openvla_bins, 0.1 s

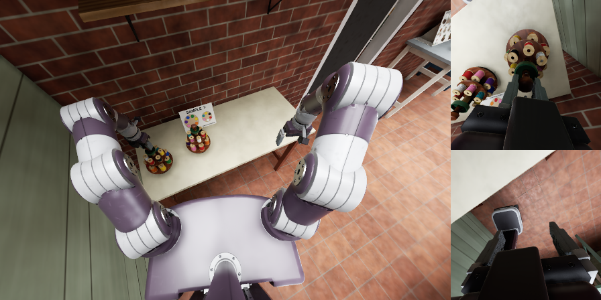R 296 -40 731, 0 51 86, 100 -8 5, 94. L -423 -18 850, 3 42 91, -98 -15 10, 30. Base. Camera 1741, 0 -51 -86

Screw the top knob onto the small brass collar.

128 128 128 128 128 128 255 127 129 128 128 128 128 53 128 128 128
